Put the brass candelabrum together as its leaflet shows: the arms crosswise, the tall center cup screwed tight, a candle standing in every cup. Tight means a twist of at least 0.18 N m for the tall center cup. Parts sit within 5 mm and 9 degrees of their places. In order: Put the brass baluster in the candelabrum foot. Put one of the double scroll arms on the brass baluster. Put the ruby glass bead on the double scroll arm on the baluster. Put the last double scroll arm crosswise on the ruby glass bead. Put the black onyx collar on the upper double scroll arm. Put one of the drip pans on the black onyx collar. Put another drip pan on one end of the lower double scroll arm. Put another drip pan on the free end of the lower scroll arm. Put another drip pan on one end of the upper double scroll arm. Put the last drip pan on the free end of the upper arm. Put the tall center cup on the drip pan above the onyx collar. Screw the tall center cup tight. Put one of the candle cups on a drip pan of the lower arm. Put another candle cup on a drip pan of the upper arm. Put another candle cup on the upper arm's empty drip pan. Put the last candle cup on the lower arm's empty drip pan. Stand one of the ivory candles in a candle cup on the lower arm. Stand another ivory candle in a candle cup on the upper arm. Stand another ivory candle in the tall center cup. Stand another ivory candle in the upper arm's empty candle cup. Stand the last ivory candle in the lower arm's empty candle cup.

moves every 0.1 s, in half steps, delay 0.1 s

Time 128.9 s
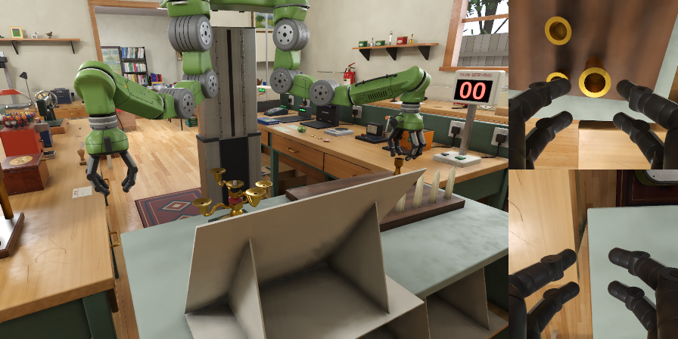C520 R412573430500600501589500546029t518477647i518522647m482522647r482478647e437532500 L631583517500600500451500587042t518529647i518471647m482471647r482529647e566532557

L499524502
hold
hold
Lt500497500i500503500m500503500r500497500
Lt500492500i500508500m500508500r500492500
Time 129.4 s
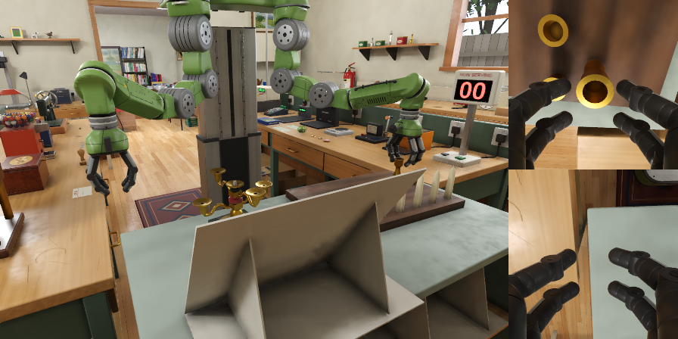C520 R412573430500600501589500546029t518477647i518522647m482522647r482478647e437532500 L631587517500600500451500587042t518529647i518471647m482471647r482529647e566534557

Lt500488500i500512500m500512500r500488500
Lt500497500i500502500m500502500r500498500
Lt500490496i500515495m500514495r500486495
Lt500477489i500533483m500531484r500469484
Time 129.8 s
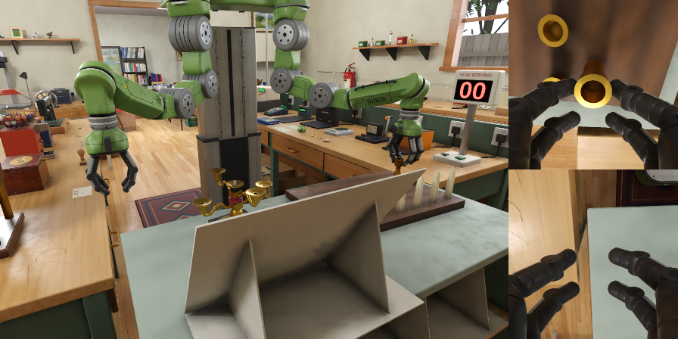C520 R412573430500600501589500546029t518477647i518522647m482522647r482478647e437532500 L631587517500600500451500587027t518521647i518478647m482480647r482520647e566534557

Lt500466480i500547469m500544470r500456471
Lt500466480i500547468m500534476r500466476
Lt500469485i500542476m500525485r500475485
Lt501476490i500535483m500518492r500483492
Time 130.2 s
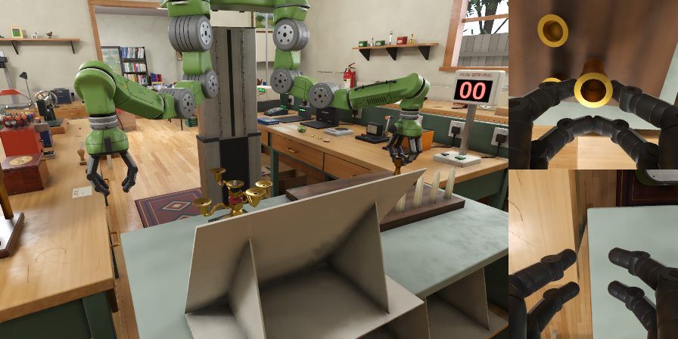C520 R412573430500600501589500546029t518477647i518522647m482522647r482478647e437532500 L631587517500600500451500587021t518518645i518481645m482495639r482505639e566534557

L499498502t501483494i500526489m500510497r500491497
L501486503t500484494i500525490m500508497r500492497
L501472503m500509496r500491496
L498466503
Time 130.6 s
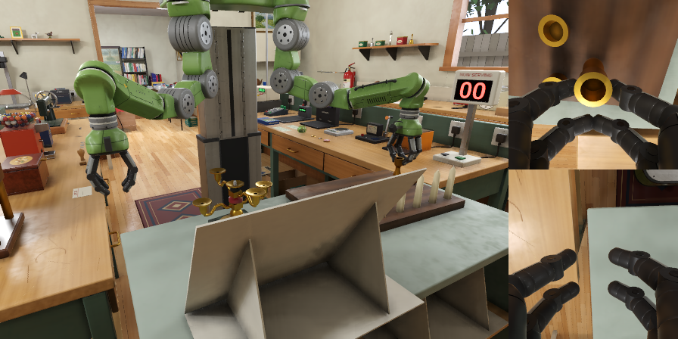C520 R412573430500600501589500546029t518477647i518522647m482522647r482478647e437532500 L631586517500600500451500587023t519519646i518480646m482495642r482506641e566533557

L498470503t500481492i500528488m500512494r500488494
L499482504t500477490i500532485m500516491r500483491
L501494503t500474487i500537480m500521487r500479487
Lt500471485i500541477m500525484r500475484
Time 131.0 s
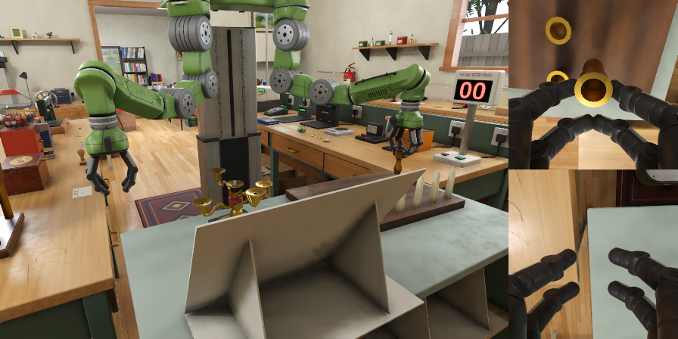C520 R412573430500600501589500546029t518477647i518522647m482522647r482478647e437532500 L631580518500600500451500587022t518519646i518480646m482495642r482506641e566531557

Lt501468482i500544472m500528480r500472480
Lt501465480i500547468m500531476r500469477
Lm500531477
Lt500466480
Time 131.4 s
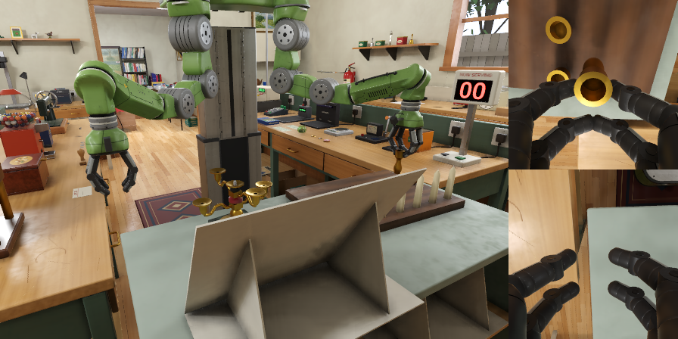C520 R412573430500600501589500546029t518477647i518522647m482522647r482478647e437532500 L631580518500600500451500587021t519518645i518481645m482495641r482505641e566530557

L497502501i500547469r500470478
hold
Lt500467481m500530478
hold
